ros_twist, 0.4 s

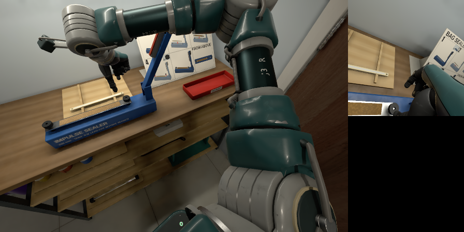R 567 -147 165, 0 0 -100, 83 -55 0, 34, tips 15 12 125, 15 78 126, 6 44 75, -10 40 66, -21 39 60. Base. Camera 114 -51 471, 51 -40 -77, -62 -79 0

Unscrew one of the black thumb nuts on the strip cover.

twist: {linear: {x: -0.019, y: -0.012, z: -0.079}, angular: {x: 0.00, y: 0.00, z: -0.41}}
gripper: {position: 0.027}
thumb: {thumb_x: 0.000, thumb_y: 0.004, thumb_z: 0.000}
index: {index_x: 0.000, index_y: 0.000, index_z: 0.000}
middle: {middle_x: 0.000, middle_y: 0.000, middle_z: 0.001}
ring: {ring_x: 0.000, ring_y: 0.001, ring_z: -0.001}
little: {little_x: -0.001, little_y: 0.002, little_z: 0.000}
cmd_vel: {linear: {x: 0.000, y: 0.000}, angular: {z: 0.000}}
